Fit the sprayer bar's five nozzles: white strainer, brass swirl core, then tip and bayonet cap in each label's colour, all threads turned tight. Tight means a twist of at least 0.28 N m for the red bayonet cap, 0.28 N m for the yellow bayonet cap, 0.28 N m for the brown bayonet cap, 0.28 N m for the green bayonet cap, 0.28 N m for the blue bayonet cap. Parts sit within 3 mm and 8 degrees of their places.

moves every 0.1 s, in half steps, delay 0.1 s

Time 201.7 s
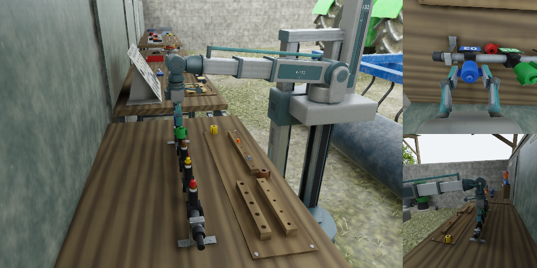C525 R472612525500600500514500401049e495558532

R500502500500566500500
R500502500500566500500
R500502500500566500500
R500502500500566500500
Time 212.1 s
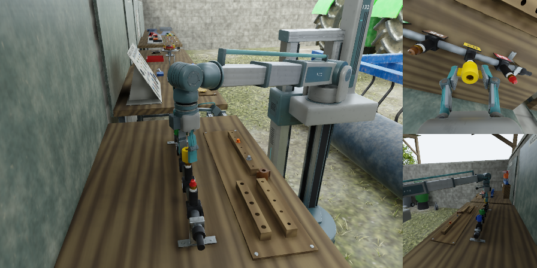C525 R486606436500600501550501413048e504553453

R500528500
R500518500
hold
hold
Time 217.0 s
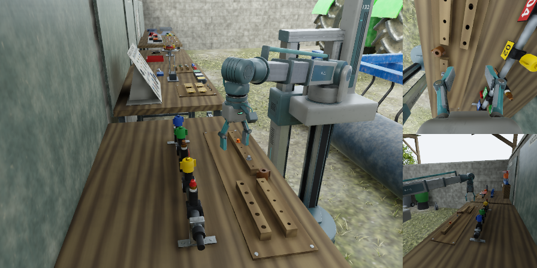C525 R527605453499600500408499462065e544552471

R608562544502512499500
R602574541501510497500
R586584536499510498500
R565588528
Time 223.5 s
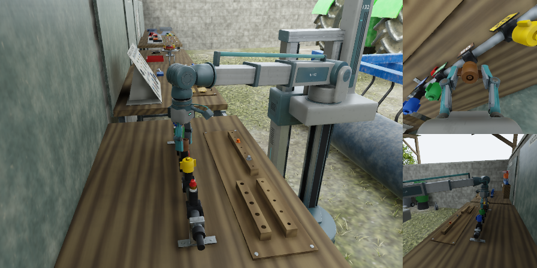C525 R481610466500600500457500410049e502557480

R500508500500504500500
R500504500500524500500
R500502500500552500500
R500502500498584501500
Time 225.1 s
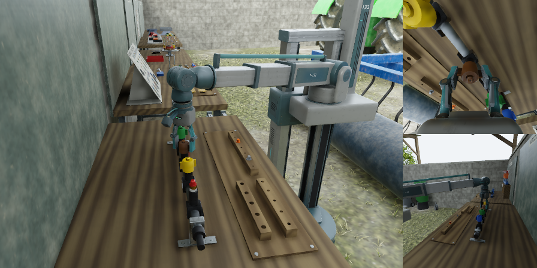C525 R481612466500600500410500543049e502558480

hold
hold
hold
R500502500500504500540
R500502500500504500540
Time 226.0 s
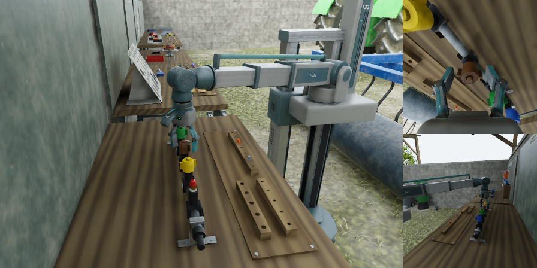C525 R481613466500600500411500546081e502558480

hold
hold
R499488498
R499466498
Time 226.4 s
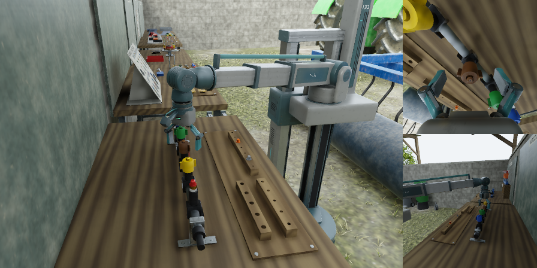C525 R481612466500600500411500546096e502558480

R502448506501498504500
R506438520501496509500
R513446550504490519500
R514458583507482534500
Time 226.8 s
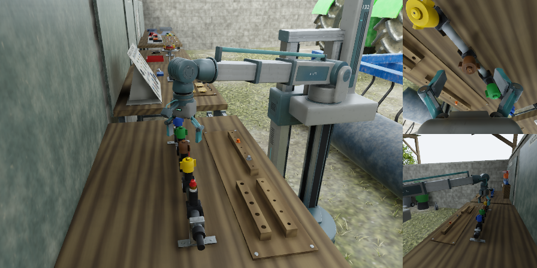C525 R482603469496600500410496544096e505550483

R518480610510474549500
R518500621512466562500
R514520622512464570500
R507536615514462573500
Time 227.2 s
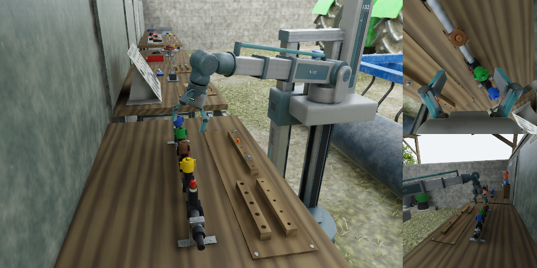C525 R485602487465594502410465528096e525553500

R492554605514462573500
R480572594514462573500
R470588579512464570500
R466600560511466565500
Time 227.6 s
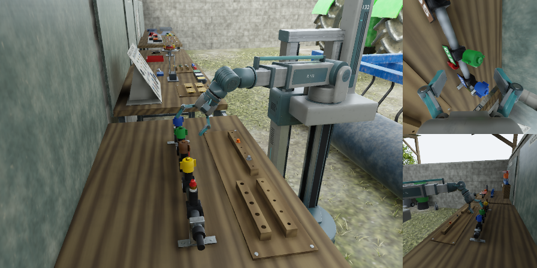C525 R482612504430571498429430506096e543573518

R469598539509472552500
R475586517505480535500
R483564507504488519500
hold
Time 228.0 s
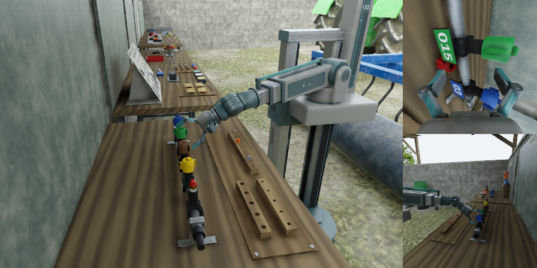C525 R478627509416553490448415494096e548593526

R496516501
hold
hold
hold
R500508500
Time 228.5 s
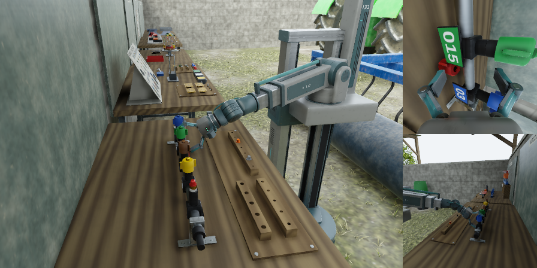C525 R477629509415552490449414493096e547595527

R500516500
R497520499
R494520499
R493512500
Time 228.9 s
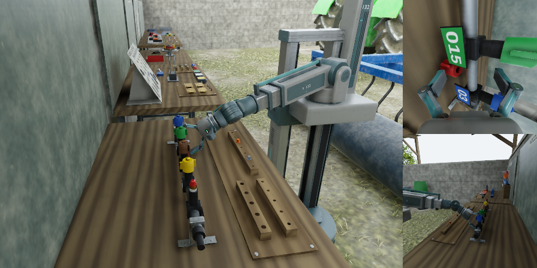C525 R477631509415552490449414494096e547597526

R491506501
R490502502
R488500504
R488500504
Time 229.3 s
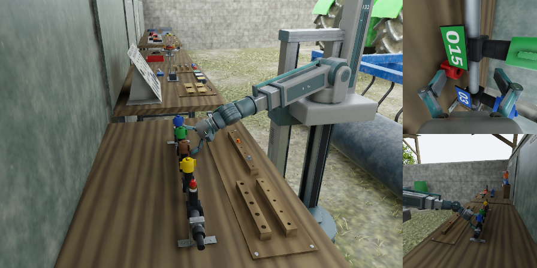C525 R475632509415552490449414494096e545598527

R486500505
R484500501
R478500500
R473500497
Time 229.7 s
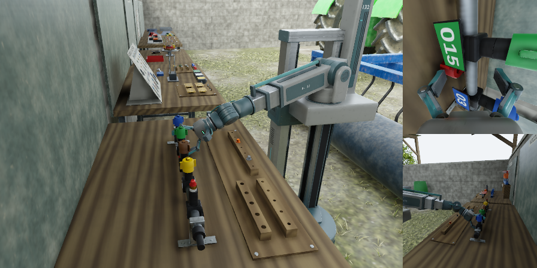C525 R473632510415552490449414494096e543598527

R468500496
R465500495
R465500495
R468500496
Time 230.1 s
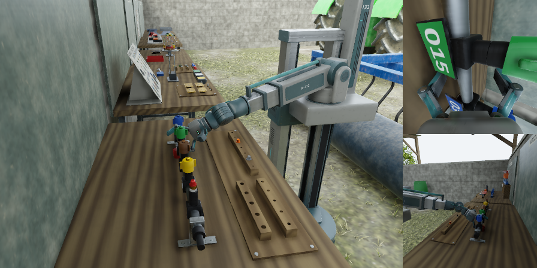C525 R467632509415552490449414494096e538598526

R473500497
R481500496
R486500497
hold
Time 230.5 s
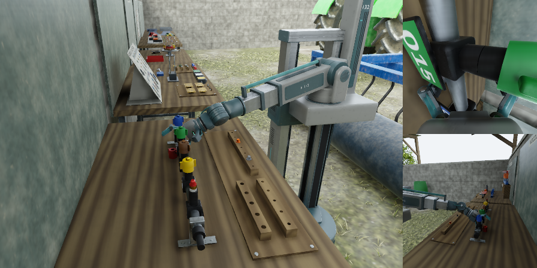C525 R464632508415552490449414493096e534598525

hold
hold
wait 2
R522492504
R543484506
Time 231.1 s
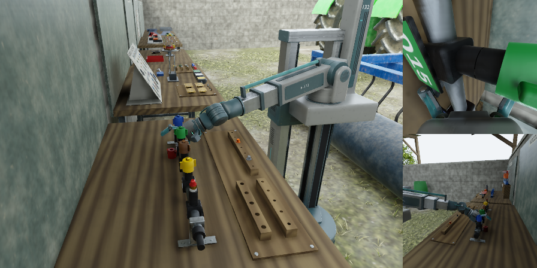C525 R463632508415552490449414494096e534598525

R562474508
R563468510502496499500
R547454509507488493500
R529442507511478485500
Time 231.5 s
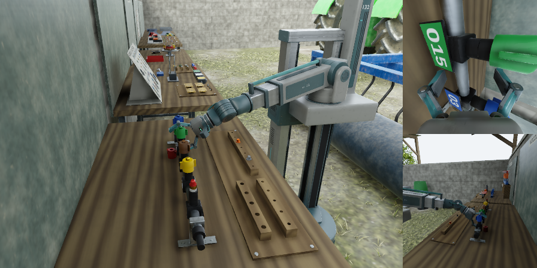C525 R473627510416553488448415492096e543593528

R512426504519466475500
R501418502523456467500
R497412499527446462500
R493412497529440458460
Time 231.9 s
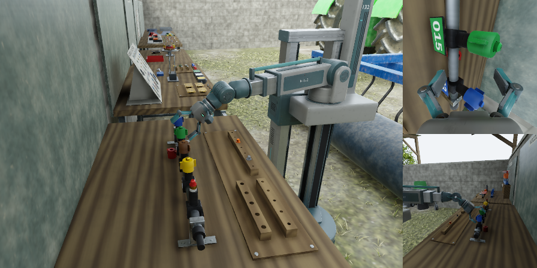C525 R475614511430568479439427470096e538576532

R491414497531436457460
R488416496531434457460
R481422494531436457460
R472432495531438457465
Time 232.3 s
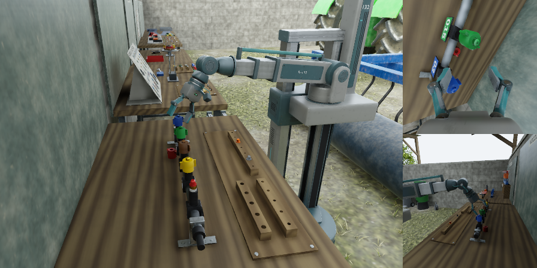C525 R473600510458586472441450437064e520555534

R462458490529442458500
R454488490529446461500
R458530488529446461500
R466564490530444460500
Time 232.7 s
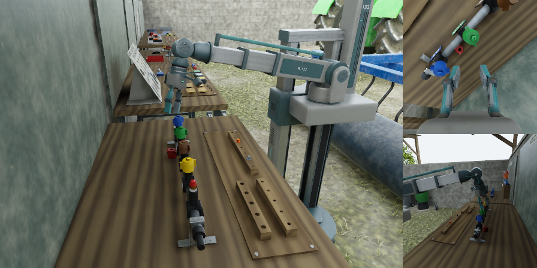C525 R466596508488597478457475413043e497546529

R479596490531442457500
R488616494530444460500
R499626498521460471500
R506624498511478485500
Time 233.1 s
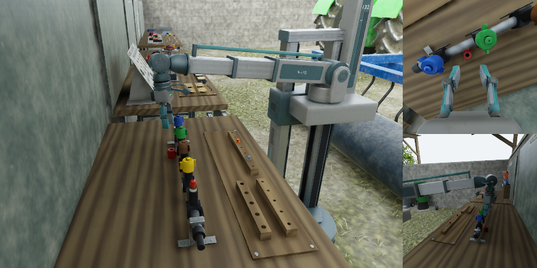C525 R464613507514599495483497401043e479560519

R510608500
R510586500502498499500
R507554500
R504528499
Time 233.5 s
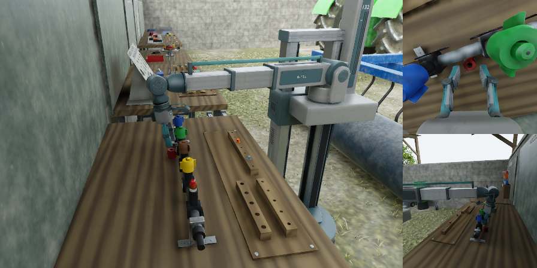C525 R465629507517598497487500401043e479574517

hold
hold
hold
R498520501
R498540501
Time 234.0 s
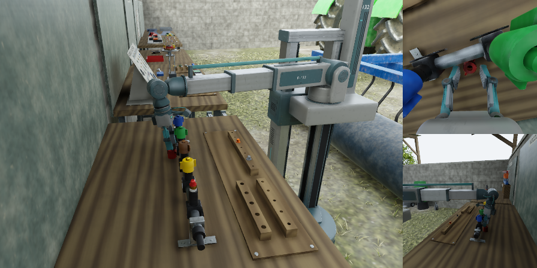C525 R465631507517598497486500401043e479575517

R500552500
R500548500
R500532500
R500518500500500500482
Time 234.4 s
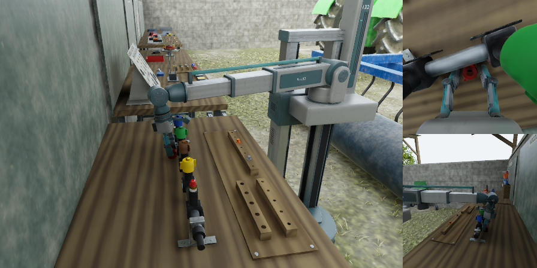C525 R465639507517598497486500401043e479582517

R500508500
hold
hold
hold
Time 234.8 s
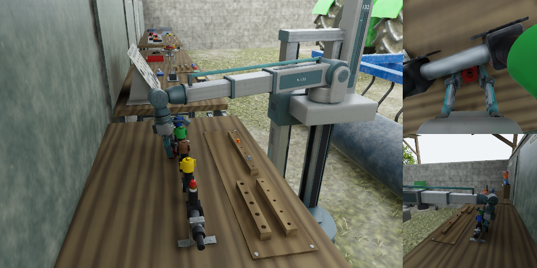C525 R465640507517598497486500401033e479583517

hold
R500496500
R498472501498500501500
R494442502498500504490
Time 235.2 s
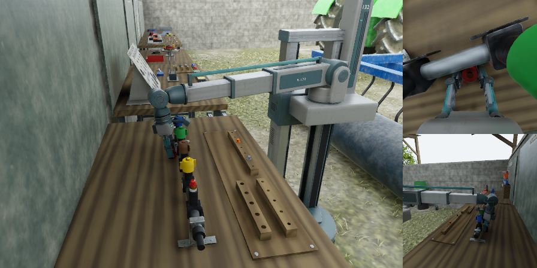C525 R465639507517598497486500401033e479582517

R486406500497500509500
R479380498495502513500
R477364492493500517500
R479358483494498519500
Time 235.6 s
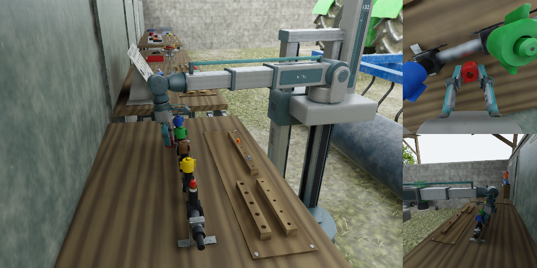C525 R462621507511599495486496401033e480566519

R482358471494488519500
R487360460495478521500
R494366449498466521500
R500370437499456520500
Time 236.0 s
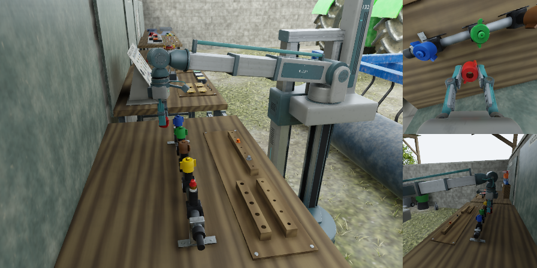C525 R460598501500600492497492400033e483545515

R508378424501446519500
R513384410503438518500
R519394401505434518500
R524404394507430517500
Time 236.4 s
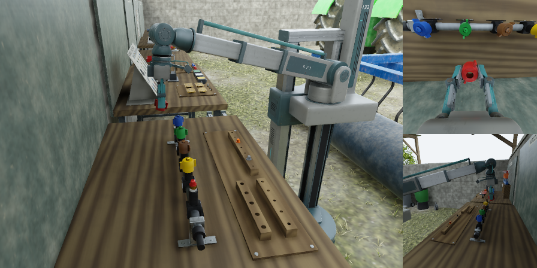C525 R462578488492599492530495405033e488528503

R531416386510426515500
R536428380512422514500
R540440375514420513500
R544452370514418510500
